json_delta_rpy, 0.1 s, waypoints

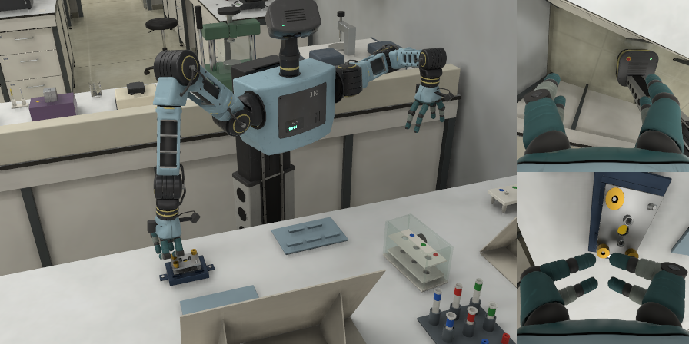R 196 -560 56, -2 -14 -99, 99 -17 0, 14, tips 19 -15 109, 19 15 109, -19 14 109, -19 -14 109. L 279 402 211, 0 0 -100, 0 -100 0, 112, tips 19 66 131, 19 -66 131, -19 -66 131, -19 66 131. Base. Camera 1361 -1053 988, -72 50 -48, 59 81 -4

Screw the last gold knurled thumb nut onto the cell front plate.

{"right": {"position": {"x": 32.1, "y": -5.5, "z": 18.8}, "rotation": {"roll": 0.5, "pitch": -0.2, "yaw": 12.0}, "grip": 0.14, "thumb": {"thumb_x": 0.0, "thumb_y": -0.2, "thumb_z": -0.1}, "index": {"index_x": 0.0, "index_y": 0.4, "index_z": 0.0}, "middle": {"middle_x": 0.0, "middle_y": 1.6, "middle_z": 0.8}, "ring": {"ring_x": 0.0, "ring_y": -2.0, "ring_z": 0.0}}, "left": {"position": {"x": 0.0, "y": 0.2, "z": 0.0}}, "base": {"forward": -0.1, "left": -0.1, "turn_left": 0.0}}
